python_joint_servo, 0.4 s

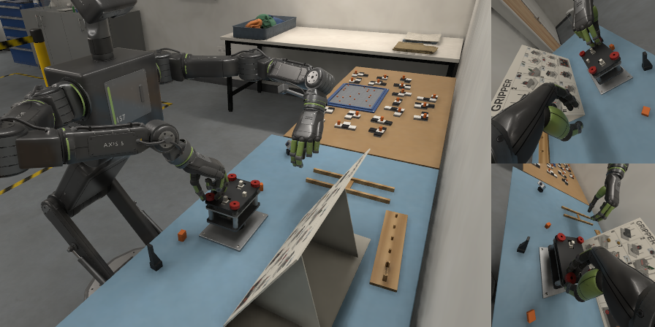R joints 103 51 -107 115 86 -44 14, 454 -112 132, 0 0 -100, 61 80 0, 17, tips 15 30 124, 24 62 125, 6 62 126, -10 40 60, -21 40 54. L joints 92 25 -89 50 123 -74 -63, 609 121 162, 0 0 -100, -10 99 0, 29, tips 15 -25 124, 23 -69 125, 7 -70 126, -10 -40 66, -22 -39 60. Torso joints 374. Base. Camera 930 -748 673, -43 75 -50, 87 49 -2
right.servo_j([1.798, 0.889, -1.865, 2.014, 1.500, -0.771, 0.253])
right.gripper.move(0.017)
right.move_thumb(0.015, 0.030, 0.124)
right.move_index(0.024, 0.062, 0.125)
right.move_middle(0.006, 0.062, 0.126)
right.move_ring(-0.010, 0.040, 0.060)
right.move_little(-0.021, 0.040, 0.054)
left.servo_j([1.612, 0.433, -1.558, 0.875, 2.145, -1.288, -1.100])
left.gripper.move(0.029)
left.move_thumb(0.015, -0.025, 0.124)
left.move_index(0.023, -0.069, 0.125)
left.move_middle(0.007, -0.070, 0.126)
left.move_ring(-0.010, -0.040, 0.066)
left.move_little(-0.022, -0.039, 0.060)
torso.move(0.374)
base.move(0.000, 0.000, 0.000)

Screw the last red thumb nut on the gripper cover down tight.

right.servo_j([1.761, 0.798, -1.813, 2.173, 0.998, -1.150, 1.270])
right.gripper.move(0.002)
right.move_thumb(0.017, 0.044, 0.120)
right.move_index(0.023, 0.055, 0.123)
right.move_middle(0.006, 0.053, 0.122)
right.move_ring(-0.010, 0.040, 0.058)
right.move_little(-0.021, 0.041, 0.052)
left.servo_j([1.610, 0.434, -1.558, 0.878, 2.144, -1.285, -1.100])
left.move_ring(-0.010, -0.040, 0.065)
left.move_little(-0.021, -0.039, 0.059)
torso.move(0.375)
